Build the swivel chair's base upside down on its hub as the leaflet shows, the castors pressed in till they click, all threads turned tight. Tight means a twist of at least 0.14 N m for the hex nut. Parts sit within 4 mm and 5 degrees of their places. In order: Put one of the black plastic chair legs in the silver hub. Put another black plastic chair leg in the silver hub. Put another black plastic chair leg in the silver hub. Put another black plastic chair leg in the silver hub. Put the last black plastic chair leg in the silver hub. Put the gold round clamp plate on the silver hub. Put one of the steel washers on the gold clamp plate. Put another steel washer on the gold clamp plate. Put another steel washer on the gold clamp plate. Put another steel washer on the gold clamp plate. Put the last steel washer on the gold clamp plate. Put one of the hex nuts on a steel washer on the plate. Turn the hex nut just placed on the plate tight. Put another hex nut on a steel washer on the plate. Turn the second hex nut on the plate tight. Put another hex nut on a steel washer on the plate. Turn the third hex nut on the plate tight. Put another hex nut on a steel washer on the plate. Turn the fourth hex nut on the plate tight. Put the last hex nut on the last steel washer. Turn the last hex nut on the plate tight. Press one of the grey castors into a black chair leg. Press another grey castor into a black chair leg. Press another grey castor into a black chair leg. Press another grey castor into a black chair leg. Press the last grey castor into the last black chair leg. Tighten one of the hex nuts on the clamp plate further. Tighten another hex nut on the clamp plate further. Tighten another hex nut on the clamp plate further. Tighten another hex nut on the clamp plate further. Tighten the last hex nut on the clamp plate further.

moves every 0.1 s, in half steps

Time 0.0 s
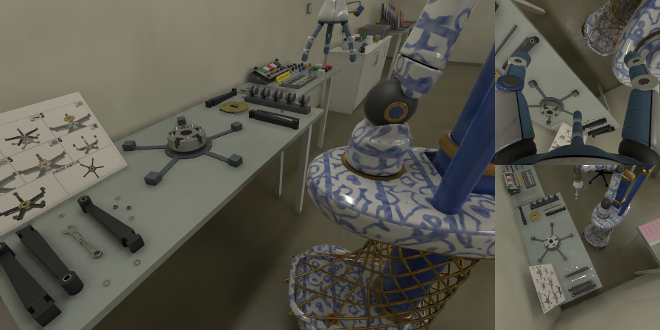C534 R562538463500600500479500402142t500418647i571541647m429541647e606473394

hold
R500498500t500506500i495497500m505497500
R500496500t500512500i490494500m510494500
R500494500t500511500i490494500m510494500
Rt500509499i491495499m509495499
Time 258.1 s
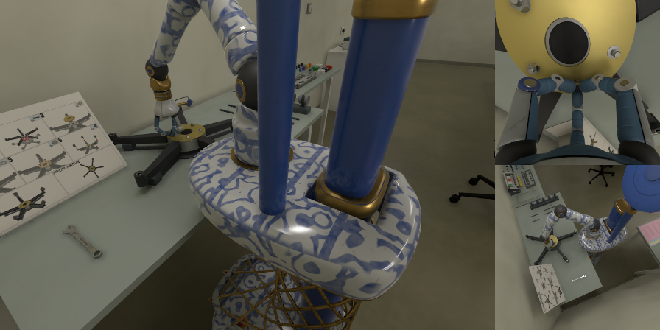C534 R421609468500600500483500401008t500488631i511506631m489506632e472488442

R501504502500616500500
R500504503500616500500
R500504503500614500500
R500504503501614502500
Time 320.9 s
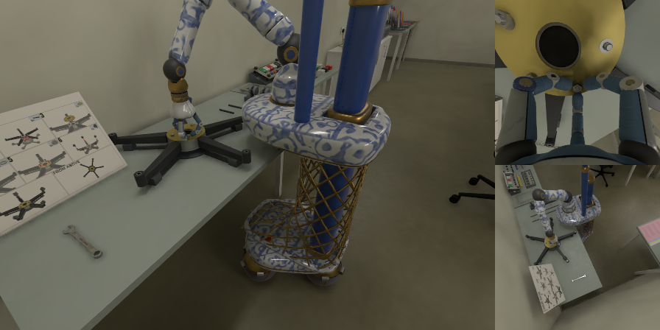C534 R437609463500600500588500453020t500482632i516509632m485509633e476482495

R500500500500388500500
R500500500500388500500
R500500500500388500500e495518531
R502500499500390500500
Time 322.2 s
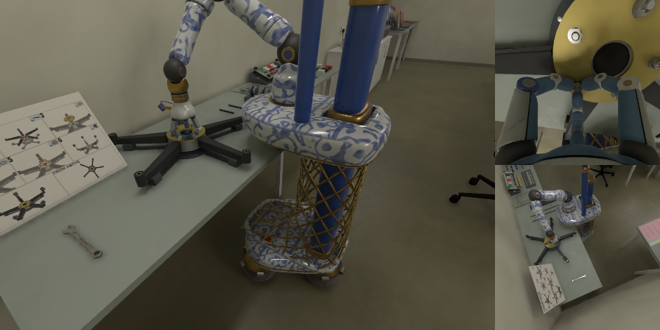C534 R437609463500600500576500565012t500486632i513508632m488507633e474489506

R500500500500586500500t500504500i496498500m505497500
R500500500500608500500t500503497i495497496m506496495
R498500501500612500500t500512490i483490485m517490483
R498500501500610500500t500520482i474486472m526485470
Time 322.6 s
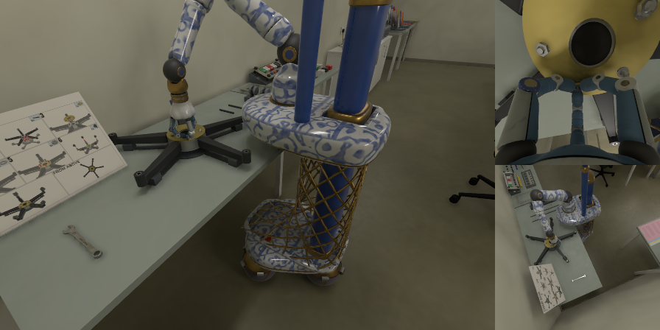C534 R437610463500600500600500500008t500488632i511507632m490505632e475485500

R498498501501610502500t500522480i473484469m528484467
R500498500501612502500t500521482
R500498500500612500500i474483470
R500496500500612500500t500521481m528485467
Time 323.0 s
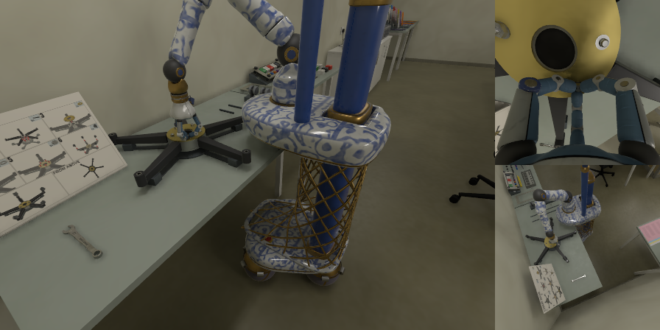C534 R437610463500600500569500428007t500489631i510507631m489505632e476482492

R500496500500612500500
R500496500501610502500
R500496500501610502500
R499496498500610500500
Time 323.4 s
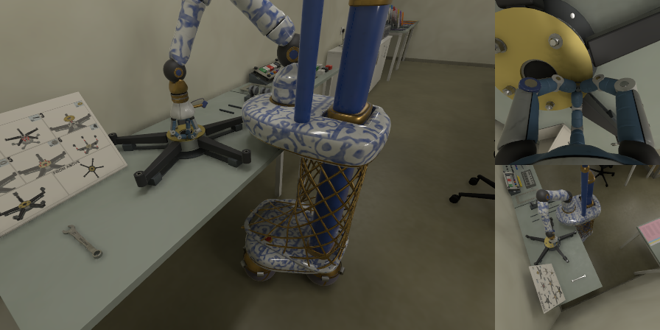C534 R437610463500600500495500400007t500489632i510507632m489505632e477479484

R499496498500612500500
R499496498501610502500
R497496500500610503500
R497496500498610501500
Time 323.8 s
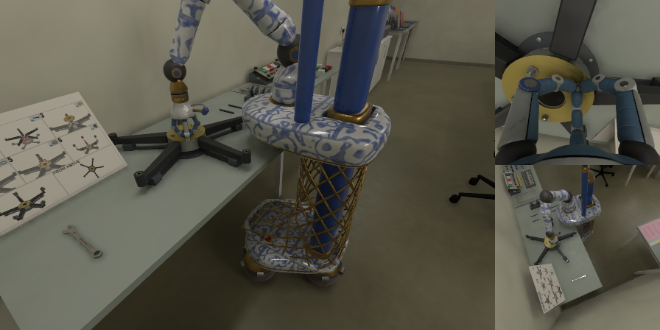C534 R437610463500600500424500435007t500489632i510507632m489505632e479478476

R497496500500612500500
R497496500500612500500
R497496500501612502500
R497496500500610503500
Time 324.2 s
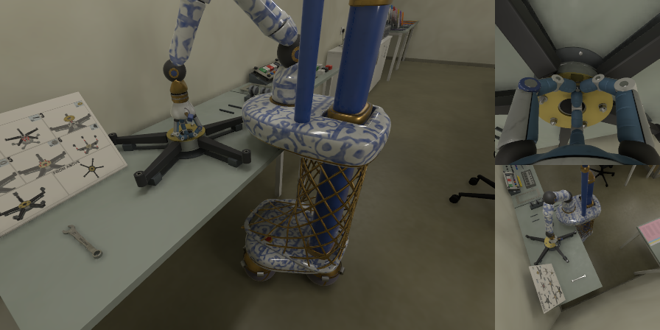C534 R437610463501600500401501510007t500489632i510507632m489505632e480478469

R497494500500610503500
R497494500500610500500e510502456
R497496500500612500500i475482468m529486466
R497496500501612502500
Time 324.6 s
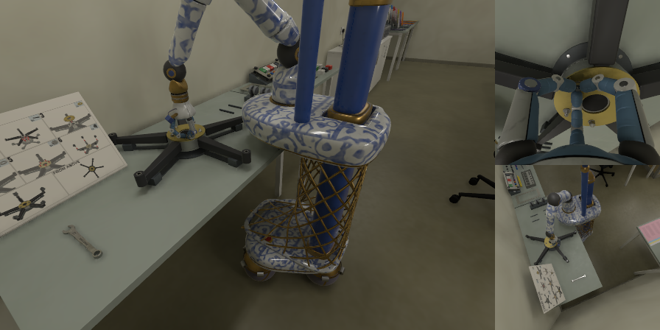C534 R437610463501600500431501572007t500489632i510507632m489505632e482479461

R496496501501612502500
R496494501500610500500
R496494501498610501500
R496494501501610502500
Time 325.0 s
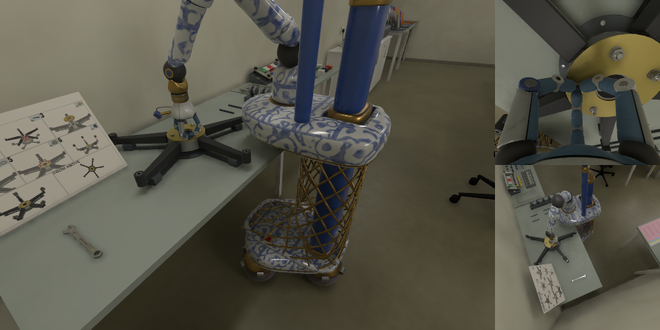C534 R437610463501600499515500599007t500489632i510507632m489505632e483480453

R496494501501612502500
R496494501500612500500
R496494501500610500500
R496494501501610502500
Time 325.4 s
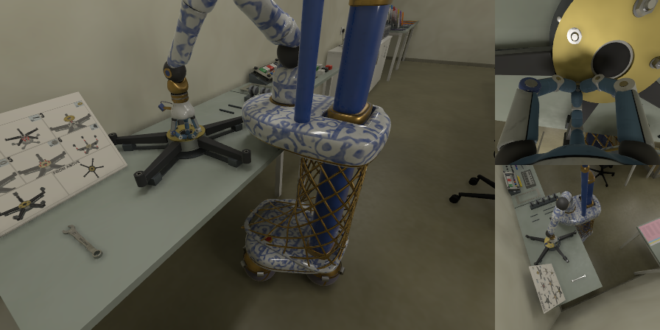C534 R437610462501600500582500557007t500489632i510507632m490505633e485483445

R497494502501612502500
R497494502500612500500
R497494502500604500500t500517485i479485477m524489476
R498494501500570500500t500506496i492494494m510495494
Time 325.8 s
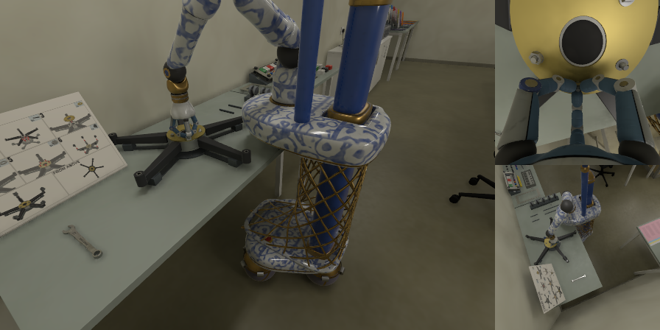C534 R437610462500600500598500482007t500489632i510507632m490505633e487487437

R498494501500524500500t500499500i500499500m500499500
R498496501502464499500t500498500i501500500m499500500
R500498503502416499500t500497500i501501499m498501499
R501502502502392499500t500496500i502501499m497501499e492484530
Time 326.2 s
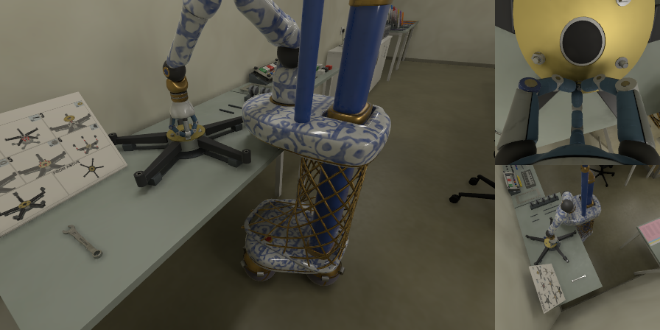C534 R436609462500600500600500497010t500488632i512508633m488506633e487486439

R501502502500386500500t500494500i505502499m495503499
R501500502500388500500m496503499
R501498502500388497500i502500500m497503500
R502500499502388499500t500499501m500501501
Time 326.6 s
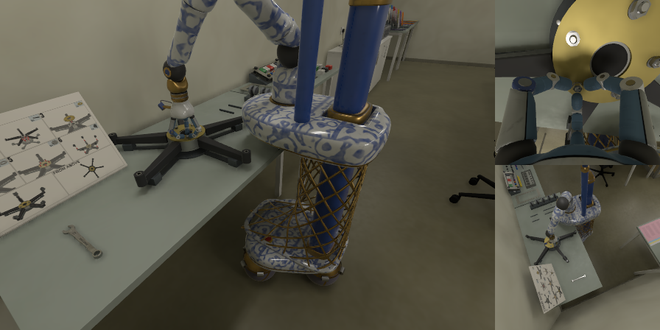C534 R436609463500600500577500564020t500482632i516510632m484508632e485482446

R502500499500390500500i500499501
R501500502499390498500m501500500
R498498501499390498500
R500500500500390500500
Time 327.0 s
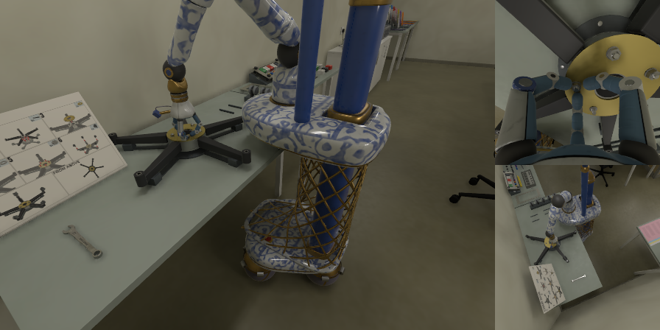C534 R436610463500600500497500600020t500482633i516509633m484509633e483480455

R502500499500390500500
R500498500500390500500
R500498500500390500500
R501500502500390500500
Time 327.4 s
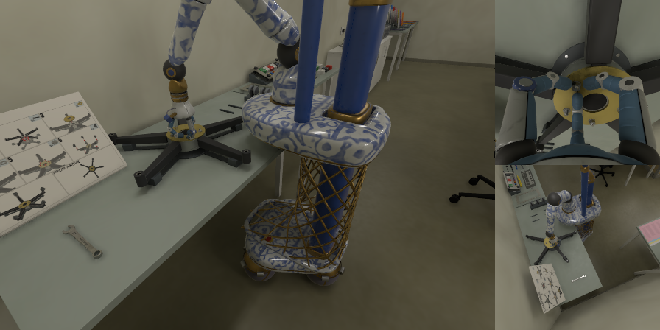C534 R437609463500600500426500567020t500482633i516509633m485509632e482478463

R500500500500388497500
R500500500500390497500
R500500500500390500500
R501500502500390500500
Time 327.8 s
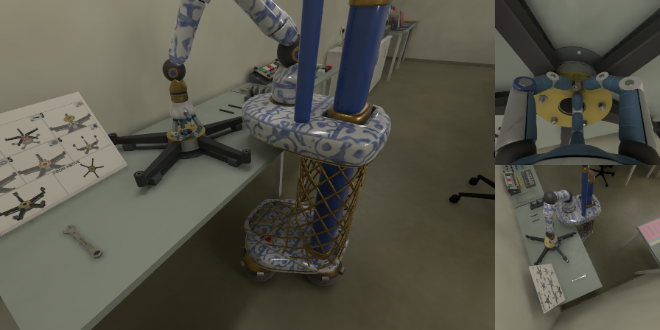C534 R437610463500600500400500503020t500482633i516509633m485509632e480478470

R500500500500390500500
R500500500499390498500e495502531
R500500500499390498500
R500500500500390500500
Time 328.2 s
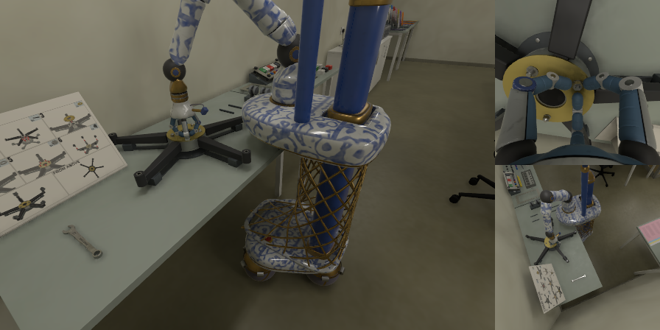C534 R437610463500600500429500430020t500482633i516509633m485509632e479478477

R500500500500388500500
R503500500502390499500
R503500500502390499500
R502500499500390500500
